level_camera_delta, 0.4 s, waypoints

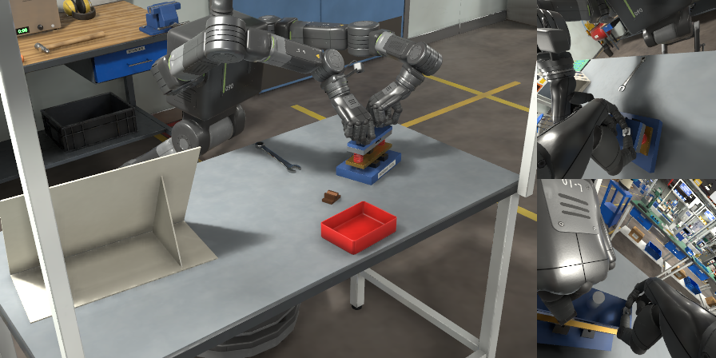R 207 808 1680, 0 100 0, 62 0 -78, 4, tips 18 33 106, 19 59 108, 7 45 63, -10 43 56, -22 41 51. L 283 809 1778, 0 100 -1, 99 1 15, 4, tips 18 -33 106, 18 -60 108, 7 -45 63, -10 -43 56, -22 -42 51. Base. Camera 909, -2 47 88, 100 4 0

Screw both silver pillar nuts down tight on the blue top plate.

R499502501499540500496t501507497i500492497m500499501r500500500l500501500 L499500499501540500496t500494497i502508496m500500501r499500500l501500500 B500500500
